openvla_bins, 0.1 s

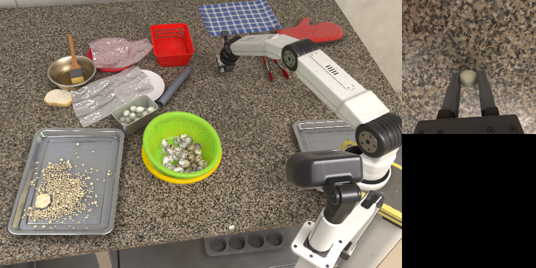R 83 -253 1679, -17 28 94, 95 -20 23, 22. Camera 1134, 5 -65 -76

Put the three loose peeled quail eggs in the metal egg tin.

122 123 116 129 125 126 76
